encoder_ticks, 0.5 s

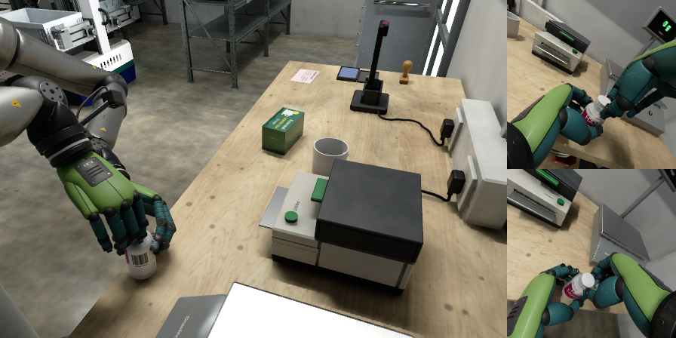R joints 93 4 -100 101 57 -95 115, 484 82 102, 0 0 -100, 96 -27 0, 11, tips 16 34 124, 17 68 126, 4 53 121, -12 58 121, -28 61 109. L joints 18 51 -52 126 -14 -39 139, 489 90 61, 41 -83 -38, -90 -44 0, 37, tips 17 -21 124, 20 -72 126, 4 -73 126, -13 -71 122, -28 -67 109. Camera 804 -209 502, -28 75 -59, 94 34 -1
3107,2090,907,3202,2697,967,3354,11,16,34,124,17,68,126,4,53,121,-12,58,121,-28,61,109,2248,2628,1460,3485,1886,1602,3634,37,17,-21,124,20,-72,126,4,-73,126,-13,-71,122,-28,-67,109

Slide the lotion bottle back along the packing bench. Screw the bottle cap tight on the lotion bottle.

3107,2090,907,3199,2696,968,3353,0,16,53,117,20,47,119,4,58,123,-12,58,121,-28,61,109,2245,2626,1459,3484,1882,1604,3634,22,14,-65,105,20,-44,116,4,-58,121,-12,-64,120,-28,-67,109
